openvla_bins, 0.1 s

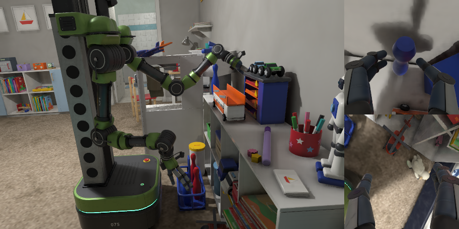R 38 324 1022, 44 89 9, 47 -15 -87, 126, tips 0 -75 146, 12 74 147, -12 74 147. L 473 -246 1344, 80 55 23, 7 30 -95, 63, tips 0 41 146, 12 -39 146, -12 -39 146. Camera 998, -6 -95 -30

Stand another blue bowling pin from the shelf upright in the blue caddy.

128 128 128 128 128 128 255 128 128 128 128 128 128 128 128 128 128 128 128 128 128 128 128 128 128 128 128 128 128 128 128 128
